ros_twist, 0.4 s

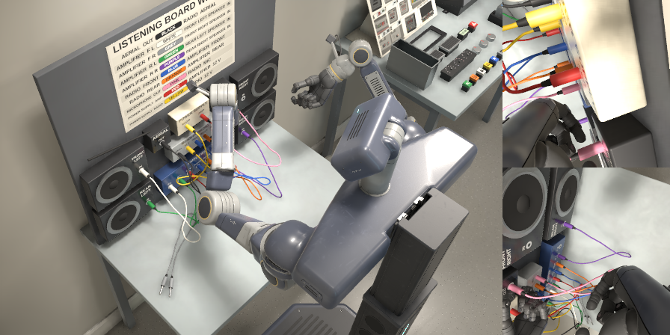R 471 -237 383, 38 92 -9, 9 -14 -99, 12, tips 18 28 107, 18 66 107, 7 43 74, -10 40 66, -21 39 59. L 624 -133 321, 42 -82 -38, 2 -41 91, 13, tips 17 -27 106, 17 -67 108, 6 -44 74, -10 -39 64, -22 -40 58. Base. Camera -272 718 1571, 42 -45 -79, -71 -70 2

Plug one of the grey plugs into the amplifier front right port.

right_twist: {linear: {x: -0.156, y: 0.082, z: -0.043}, angular: {x: -0.20, y: -0.38, z: 0.37}}
right_gripper: {position: 0.012}
right_thumb: {thumb_x: 0.000, thumb_y: 0.000, thumb_z: 0.000}
right_index: {index_x: 0.000, index_y: 0.000, index_z: 0.000}
right_middle: {middle_x: 0.000, middle_y: 0.000, middle_z: 0.000}
right_ring: {ring_x: 0.000, ring_y: 0.000, ring_z: 0.000}
right_little: {little_x: 0.000, little_y: 0.000, little_z: 0.000}
left_twist: {linear: {x: -0.079, y: 0.059, z: 0.068}, angular: {x: 0.00, y: 0.00, z: 0.00}}
left_gripper: {position: 0.013}
left_thumb: {thumb_x: 0.000, thumb_y: 0.000, thumb_z: 0.000}
left_index: {index_x: 0.000, index_y: 0.000, index_z: 0.000}
left_middle: {middle_x: 0.000, middle_y: 0.000, middle_z: 0.000}
left_ring: {ring_x: 0.000, ring_y: -0.002, ring_z: 0.004}
left_little: {little_x: 0.002, little_y: 0.000, little_z: 0.003}
cmd_vel: {linear: {x: 0.000, y: 0.000}, angular: {z: 0.000}}
